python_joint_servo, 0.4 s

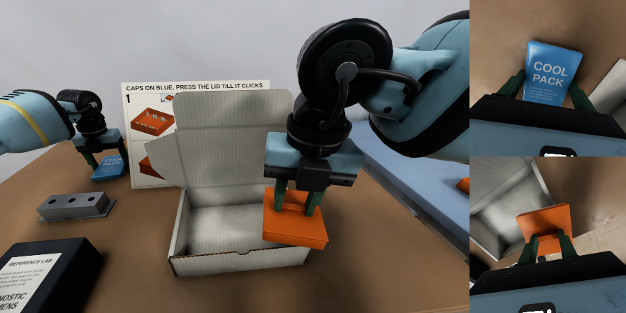R joints 141 21 -80 103 -72 101 -95, 451 -48 942, 0 0 -100, 0 -100 0, 39. L joints 132 51 -96 55 -86 91 -153, 629 501 816, 0 0 -100, 40 -92 0, 84. Torso joints 256. Base. Head 10 35. Camera 246 15 1174, 81 14 -57, 17 -98 0
right.servo_j([2.470, 0.367, -1.404, 1.805, -1.260, 1.764, -1.656])
right.gripper.move(0.039)
left.servo_j([2.311, 0.889, -1.678, 0.957, -1.502, 1.593, -2.668])
left.gripper.move(0.084)
torso.move(0.256)
base.move(0.000, 0.000, 0.000)
head.move(0.175, 0.609)

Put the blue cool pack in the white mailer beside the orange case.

right.gripper.move(0.029)
left.servo_j([2.379, 0.893, -1.661, 0.965, -1.507, 1.674, -2.663])
left.gripper.move(0.074)
head.move(0.174, 0.610)
